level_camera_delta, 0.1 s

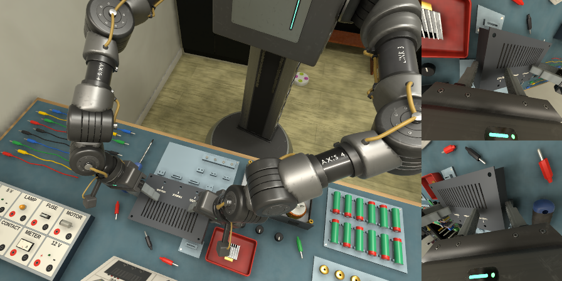R -192 659 229, 44 89 -14, -84 46 27, 59. L -32 657 175, -45 88 15, -83 -48 29, 58. Base. Camera 719, -1 85 53, 100 2 0

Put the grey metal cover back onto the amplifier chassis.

R516495498498498495496 L487490506501502506496 B500500500
